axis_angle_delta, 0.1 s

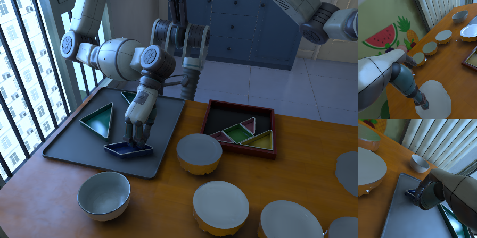R 562 142 28, 13 -1 -99, 98 -11 14, 0, tips 22 48 153, 30 66 154, 6 66 154. L 420 764 229, 0 0 -100, -98 18 0, 119, tips 21 13 152, 30 -130 154, 6 -130 154. Camera 1086 469 596, -74 -29 -62, -38 93 2

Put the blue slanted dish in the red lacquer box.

right position: 0.0 0.0 1.0; thumb: 0.1 1.3 -0.4; index: 0.0 -0.8 -0.3; middle: 0.0 -0.5 -0.2
